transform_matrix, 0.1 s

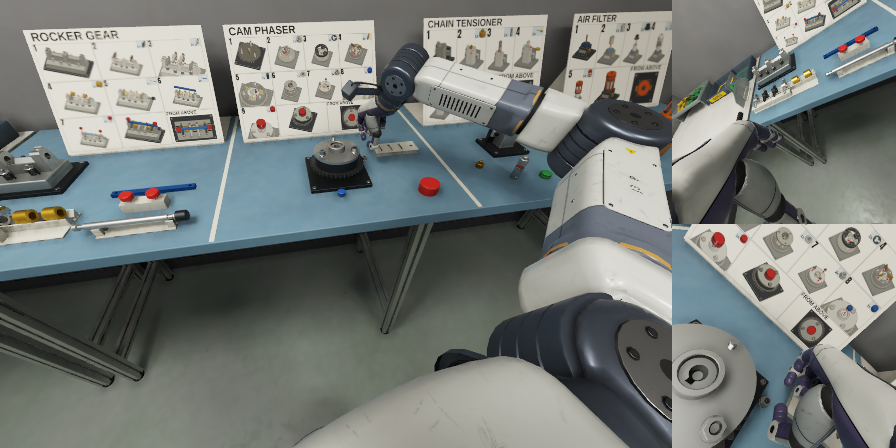R 613 -427 47, 0 0 -100, 97 -23 0, 13, tips 17 27 107, 17 66 108, 6 43 74, -10 40 66, -21 39 60. L 399 400 165, 0 0 -100, -100 0 0, 96, tips 15 12 123, 21 -106 124, 4 -106 125, -13 -107 122, -28 -104 102. Base. Head -31 46. Camera 119 -41 385, 60 -35 -72, -51 -86 0
right matrix: 0.226 0.974 0.000 0.613 0.974 -0.226 -0.004 -0.427 -0.004 0.001 -1.000 0.047; gripper: 0.013; thumb: 0.017 0.027 0.107; index: 0.017 0.066 0.108; middle: 0.006 0.043 0.074; ring: -0.010 0.040 0.066; little: -0.021 0.039 0.060
left matrix: 0.001 -1.000 -0.001 0.399 -1.000 -0.001 -0.001 0.400 0.001 0.001 -1.000 0.165; gripper: 0.096; thumb: 0.015 0.012 0.123; index: 0.021 -0.106 0.124; middle: 0.004 -0.106 0.125; ring: -0.013 -0.107 0.122; little: -0.028 -0.104 0.102
base: 0.000 0.000 0.000
head: -0.532 0.801

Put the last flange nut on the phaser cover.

right matrix: 0.244 0.970 0.002 0.614 0.970 -0.244 -0.002 -0.426 -0.001 0.002 -1.000 0.041; middle: 0.006 0.043 0.075; little: -0.021 0.039 0.059
left matrix: 0.001 -1.000 -0.001 0.400 -1.000 -0.001 -0.001 0.400 0.001 0.001 -1.000 0.164
